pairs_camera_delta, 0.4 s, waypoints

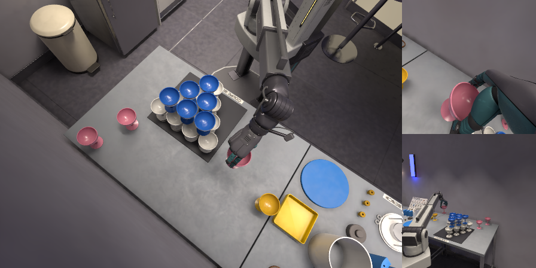R 139 74 743, -5 36 93, -73 63 -28, 83, tips 15 0 122, 24 98 121, 6 97 123, -8 28 65, -17 31 57. Base. Camera 981, 5 -34 -94

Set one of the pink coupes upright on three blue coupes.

position x=-73 y=-130 z=-29 rotation rx=-0.2 ry=+0.0 rz=-0.1 grip=-15 thumb thumb_x=-1 thumb_y=+9 thumb_z=+0 index index_x=+0 index_y=-3 index_z=+1 middle middle_x=+0 middle_y=-4 middle_z=+0 ring ring_x=-1 ring_y=+1 ring_z=-2 little little_x=+1 little_y=-1 little_z=+1 | base forward=+0 left=+0 turn_left=+0.0
